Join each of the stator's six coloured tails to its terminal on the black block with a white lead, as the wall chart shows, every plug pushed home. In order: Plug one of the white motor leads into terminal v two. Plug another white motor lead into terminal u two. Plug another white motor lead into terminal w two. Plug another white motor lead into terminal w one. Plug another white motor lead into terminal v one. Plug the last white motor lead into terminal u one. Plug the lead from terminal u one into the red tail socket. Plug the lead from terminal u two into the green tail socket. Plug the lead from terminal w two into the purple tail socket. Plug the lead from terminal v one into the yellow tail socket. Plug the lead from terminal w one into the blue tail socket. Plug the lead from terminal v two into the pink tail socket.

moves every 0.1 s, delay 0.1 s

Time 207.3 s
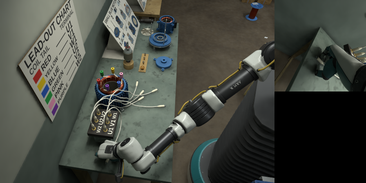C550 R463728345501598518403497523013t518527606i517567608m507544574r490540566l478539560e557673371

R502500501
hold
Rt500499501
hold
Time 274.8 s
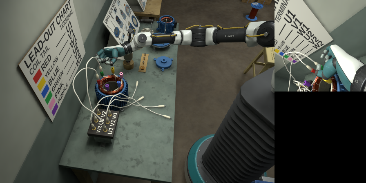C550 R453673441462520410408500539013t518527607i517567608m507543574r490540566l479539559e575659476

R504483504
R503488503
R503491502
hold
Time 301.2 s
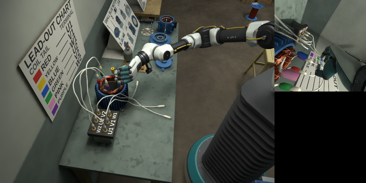C550 R468668414402512485514494401012t517528606i517567608m506543574r490540566l479539560e584664480

hold
hold
B498498499
B491494497
B481488494
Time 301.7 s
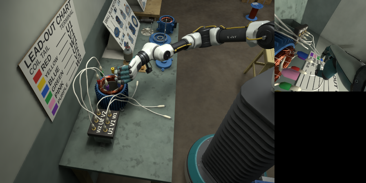C550 R468668415402512486514494401012t517528606i517567608m506543574r490540566l479539560e584664481

B474483491
B472481490
B475483492
B481487494
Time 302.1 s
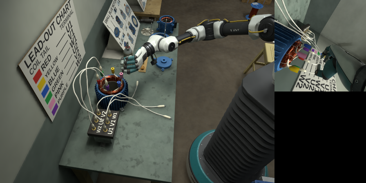C550 R475667433401512488511494401012t517528606i517567608m506543574r490540566l479539560e591663494

B490494497
hold
hold
hold
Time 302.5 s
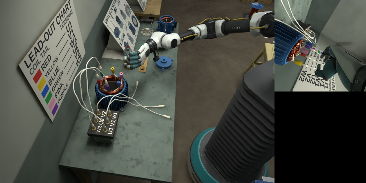C550 R477667437401512489511494401012t517528606i517567608m506543574r490540566l479539560e595664499

hold
hold
hold
hold
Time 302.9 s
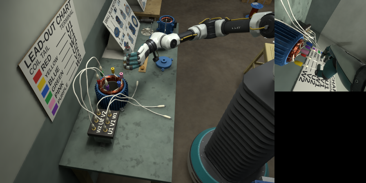C550 R477668437401512489510494401012t517528606i517567608m506543574r490540566l479539560e595664499

hold
R502499497500500499500
R504501497500499497500t500499500
R506503496501498494500
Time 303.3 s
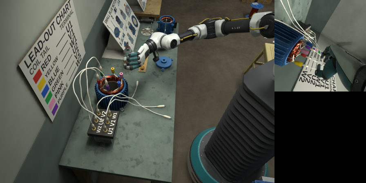C550 R477668437402513489510494401012t517528606i517567608m506543574r490540566l479539560e595664499

R507505495501497491500
R509507493501497488500
R511510492501497486500
R513511491502497484500
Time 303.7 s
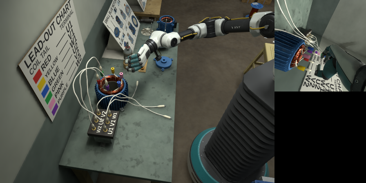C550 R480672435405526485513493401013t517527606i517567608m506543574r490540566l479539560e594663500

R515512491502496482500
R516513491502497482500
R516513491502497482500
R517513490501498482500
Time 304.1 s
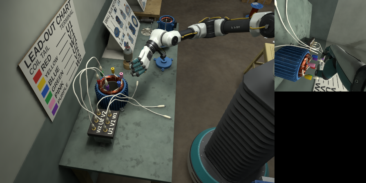C550 R486678432414548482516492402013t517527606i517567608m506543574r490540566l479539560e593662499

R517513490501499482500
R517514491501499482500
R517514491501499482500
R517514492501499482500
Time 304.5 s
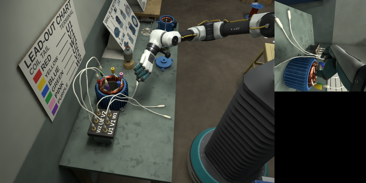C550 R493685428429568482516490402013t517527606i517567608m506543574r490540566l479539560e592665495

R517514492502500482500
R517514492502500482500
R518514492502500482500
R519514492502500482500
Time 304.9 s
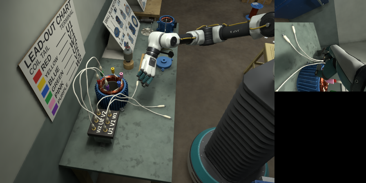C550 R500692425448583483513488402013t517527606i517567608m506543574r490540566l479539560e590669490

R519514492502501482500
R519512491502501482500
R519512491502501482500
R518512491503501482500
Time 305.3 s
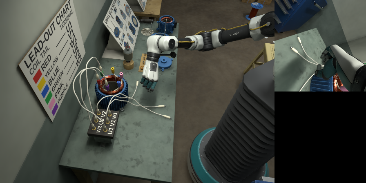C550 R508699422470594486509488401013t517527606i517567608m506543574r490540566l479539560e588673484

R517513492503501482500
R517512491503501482500
R518512492504501482500
R519513491504501483500
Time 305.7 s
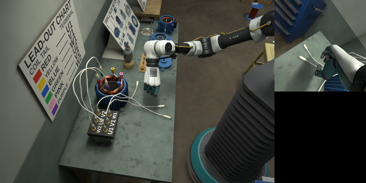C550 R515705419494599490505490401013t517527606i517567608m506543574r490540566l479539560e586677476

R519513491504501483500
R517513491504501483500
R516514492504501484500
R512519495503500489500
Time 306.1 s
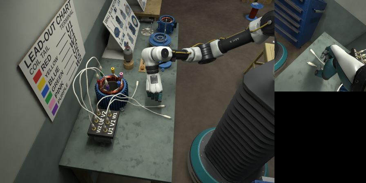C550 R523710416517598495502495400013t517527606i517567608m506543574r490540566l479539560e585680467

R508523498502500494500
R505524500501500497500
R503520500
R501514499
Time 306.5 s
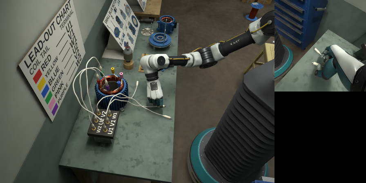C550 R526720416526597497501497400013t517527606i517567608m506543574r490540566l479539560e586682462

R501508499
hold
hold
hold
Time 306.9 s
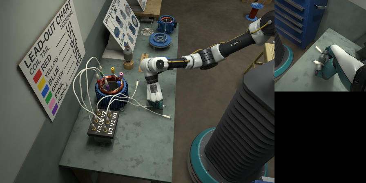C550 R526723415526597497501497400013t517527606i517567608m506543574r490540566l479539560e586683460

hold
hold
R501499500
R500499501
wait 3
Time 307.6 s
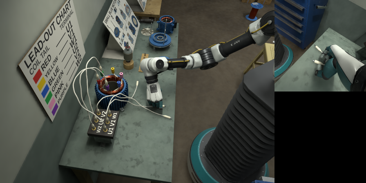C550 R526723416526597497501497400013t517527606i517567608m506543574r490540566l479539560e586683460

R502500499
R502502499
R501505498500501500500
R501506499
R501506499
